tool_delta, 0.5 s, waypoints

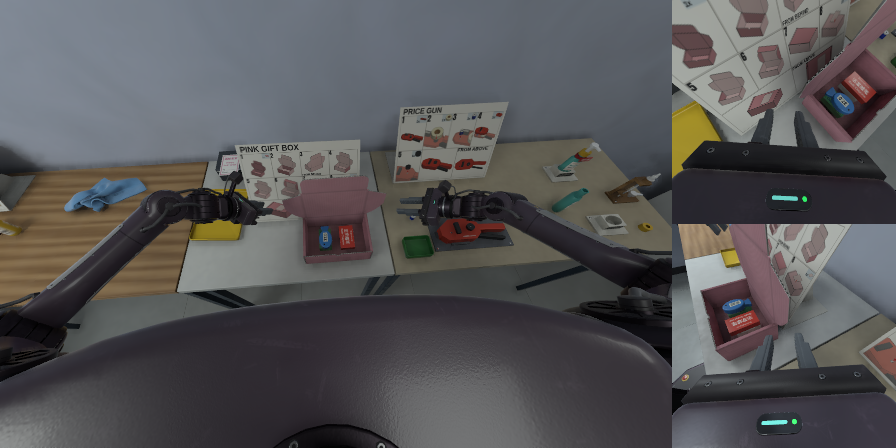R 220 626 405, -77 53 36, 37 -9 93, 30. L -230 610 387, 41 77 48, 77 -2 -63, 30. Base. Camera 797, 0 88 47, 100 0 0

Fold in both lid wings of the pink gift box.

R523526499523502492500 L538468491469510525500 B500500500
